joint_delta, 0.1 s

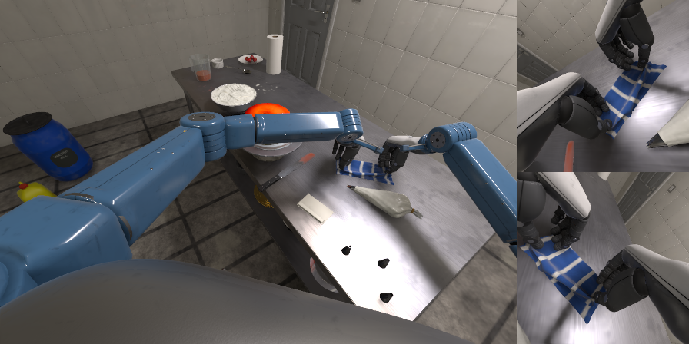R joints 41 45 -35 90 50 -69 10, 831 -368 23, -4 -1 -100, 96 26 -4, 19, tips 21 46 177, 30 87 178, 6 86 178, -17 88 173, -39 91 155. L joints 74 5 -87 74 47 -63 51, 811 -197 22, -3 1 -100, -90 43 4, 19, tips 21 -46 177, 30 -86 178, 6 -87 177, -18 -88 173, -39 -91 155. Torso joints 380. Camera 136 15 652, 65 16 -75, 23 -97 0

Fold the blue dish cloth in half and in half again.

R497502501503501500501525t500489500i500516499m500517500r500510500l500510500 L498504500508498497503522t500511500i499483500m500489501r500490500l500490500
